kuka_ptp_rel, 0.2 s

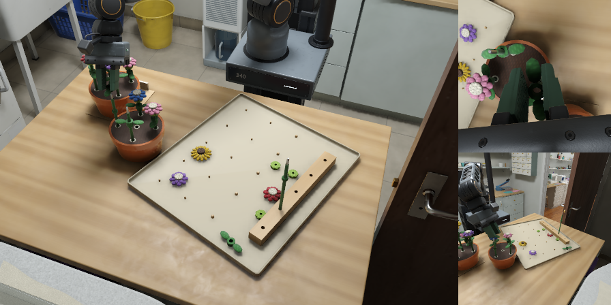R joints 29 38 65 25 58 124, 636 -244 216, 48 14 -87, 28 -96 0, 18. Torso joints 509. Base. Camera 1383 331 898, -66 -23 -71, -34 94 2

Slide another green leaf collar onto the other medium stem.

PTP_REL {A1 -0.08, A2 0.26, A3 0.46, A4 0.16, A5 -0.68, A6 -0.27}
GRIP(12.4)
